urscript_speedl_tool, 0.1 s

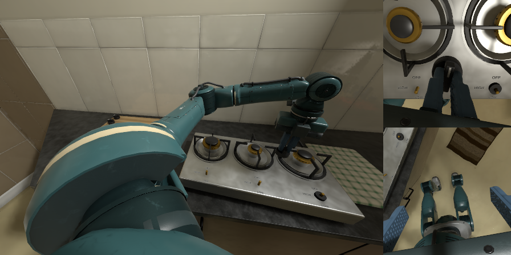R 377 11 4, 0 100 0, 50 0 -87, 110. L 321 304 323, 0 100 1, 90 0 -45, 11. Base. Head 60 34. Camera 490, 0 56 83, 100 0 0

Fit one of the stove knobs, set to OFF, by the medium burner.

speedl(in_tool([0.000, 0.000, 0.000, 0.00, 0.00, 0.00]), a=5) # right
rq_move(0) # right
speedl(in_tool([-0.087, 0.168, 0.002, 0.02, -0.01, -0.32]), a=5) # left
rq_move(254) # left
set_base([0.000, 0.000, 0.00])
set_head([0.00, 0.00])
